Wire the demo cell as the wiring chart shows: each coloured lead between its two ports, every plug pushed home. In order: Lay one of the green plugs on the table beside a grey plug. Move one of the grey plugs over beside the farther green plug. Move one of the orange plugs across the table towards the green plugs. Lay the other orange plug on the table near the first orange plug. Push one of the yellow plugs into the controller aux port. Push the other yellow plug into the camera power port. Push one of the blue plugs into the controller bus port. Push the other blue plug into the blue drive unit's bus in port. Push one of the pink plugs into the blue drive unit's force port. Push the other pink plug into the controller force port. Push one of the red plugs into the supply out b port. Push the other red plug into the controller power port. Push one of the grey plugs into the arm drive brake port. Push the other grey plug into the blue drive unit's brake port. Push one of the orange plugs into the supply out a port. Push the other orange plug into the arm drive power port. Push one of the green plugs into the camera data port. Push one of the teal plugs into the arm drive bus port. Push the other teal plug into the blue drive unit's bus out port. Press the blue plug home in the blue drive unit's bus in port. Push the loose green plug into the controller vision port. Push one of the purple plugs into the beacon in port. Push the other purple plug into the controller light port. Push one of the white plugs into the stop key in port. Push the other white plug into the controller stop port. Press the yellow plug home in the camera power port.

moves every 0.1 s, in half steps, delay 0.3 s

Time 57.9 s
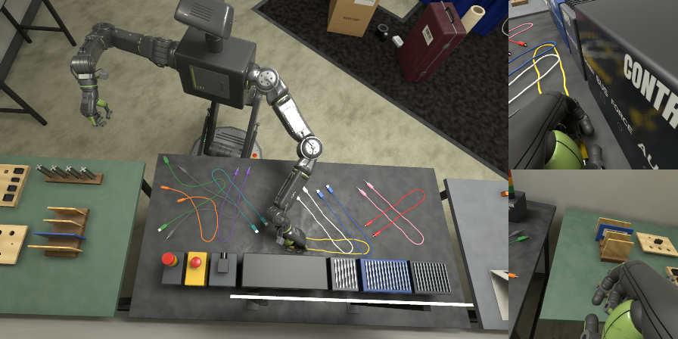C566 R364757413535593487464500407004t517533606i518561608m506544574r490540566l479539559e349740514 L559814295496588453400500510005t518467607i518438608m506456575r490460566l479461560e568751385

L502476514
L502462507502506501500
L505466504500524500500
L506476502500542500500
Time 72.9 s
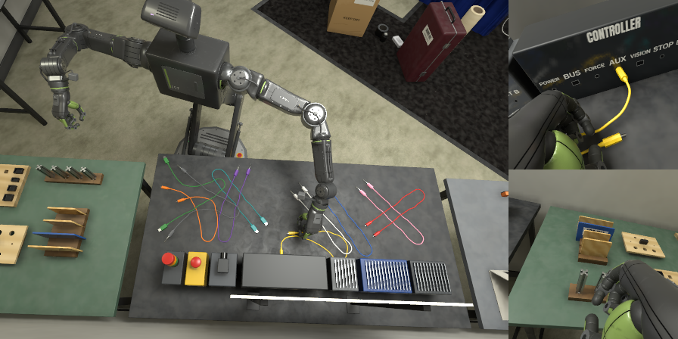C566 R339757410535593487465500406004t517533606i518561608m506544574r490540566l479539559e322740510 L563805317462593498493500600005t517468606i518439608m506457574r490459565l478461559e569734411

L499522502
L499512502
hold
hold
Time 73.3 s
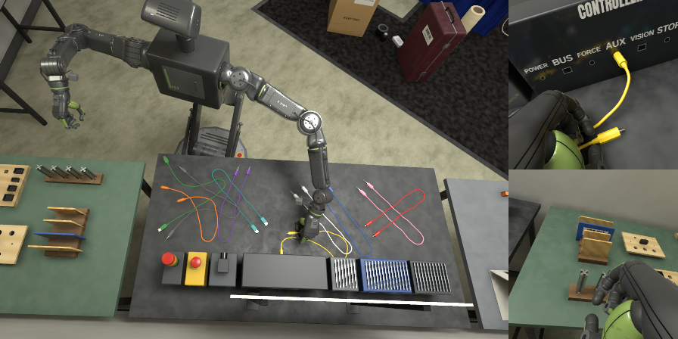C566 R339757410535593487465500406004t517533606i518561608m506544574r490540566l479539559e322740510 L562814315462593498493500600005t517468606i518439608m506457574r490459565l478461559e566739407

hold
Lt500495500i500505500
hold
hold
Li501505500
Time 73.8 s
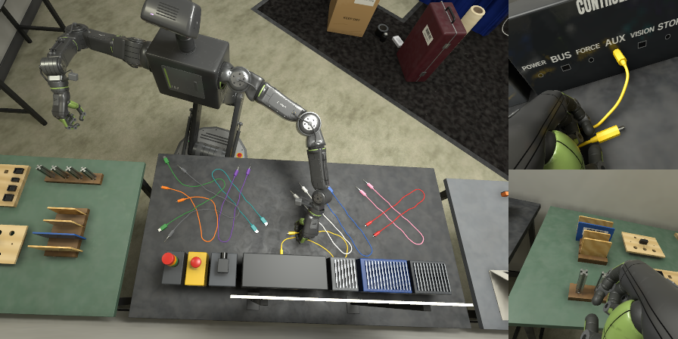C566 R339757410535593487465500406004t517533606i518561608m506544574r490540566l479539559e322740510 L562815315462593497493500600005t518468606i518439607m506457574r490459565l478461559e565740407

hold
Lt499504500i500504500
Lt500500499i500502499
Lt500496497i501505497m500500497r500500498l501500498
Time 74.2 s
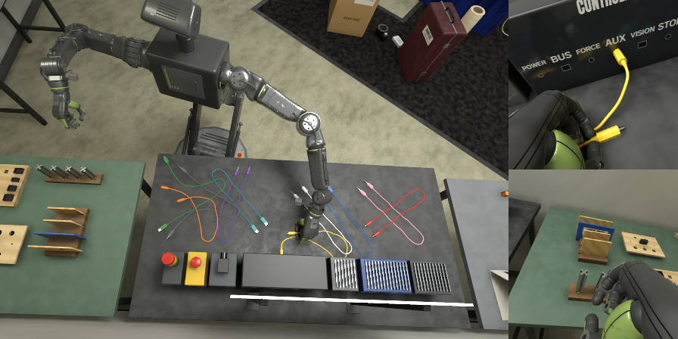C566 R339757410535593487465500406004t517533606i518561608m506544574r490540566l479539559e322740510 L562815315462593497493500600000t518463606i519444608m506457574r490459565l478461559e565740407

Lt501491496i502507496r500500497
Li502507496m500500497l501500497
L498498503t501492497m500500497r500500497
L499490502i500507496m500500497r500500497l500500498
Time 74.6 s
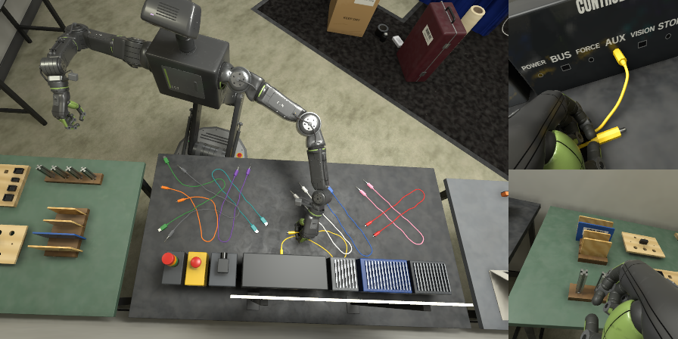C566 R339757410535593487465500406004t517533606i518561608m506544574r490540566l479539559e322740510 L562815315462593497493500600000t518463605i519446607m506457573r490459564l479461558e565740406

L497476500t501494497i499506497m500500497l500500498
L497456500t500497499i498504499m500500497r500500497l500500498
L492444501500492500500i499503499m500500497l500499498
L485440503500476500500m500500497r500499497l500499498
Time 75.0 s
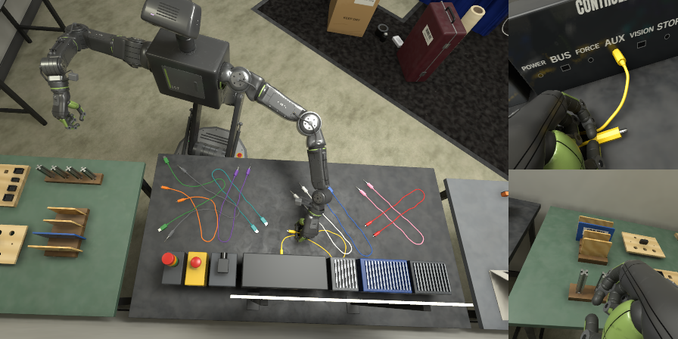C566 R339757410535593487465500406004t517533606i518561608m506544574r490540566l479539559e322740510 L562814315463593498493500600000t518462605i521447607m506456569r490460561l479460556e566739407

L473444502500468500500i501504498l500499498
L463454502500468503500t501495498i501505498m500499498l500499498
L459462501500470503500t501494497i501506497r499499499
L458466502502468501500t501493497m500499498l500499499
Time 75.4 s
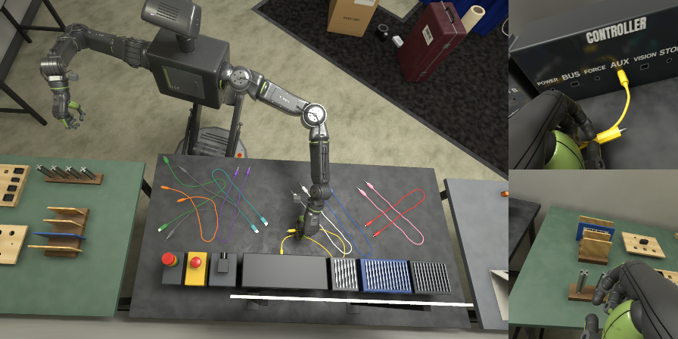C566 R339757410535593487465500406004t517533606i518561608m506544574r490540566l479539559e322740510 L560803316464593493482500598000t517463606i519446607m506456565r490459558l478459553e569733411

L449472501502466501500t501492496i501507496r500499499
L442478500500462500500t501491495i501508495r500499499
L433482501500460500500i502509495
L422486500500454500500
